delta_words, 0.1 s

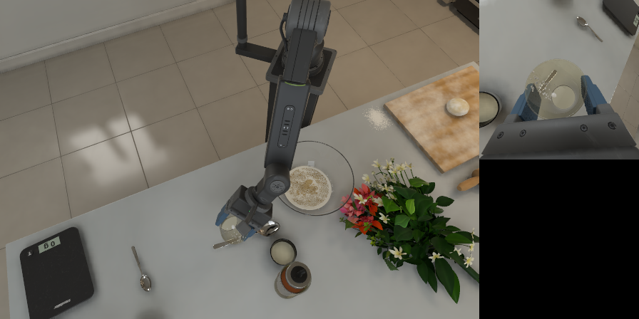R -41 764 206, -57 73 -38, -81 -44 38, 67. Camera 900, -3 89 46, 100 3 0

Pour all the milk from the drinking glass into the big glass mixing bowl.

R left 24 down 8 near 24 tipnear 7 cw 6 tipright 3 close 9
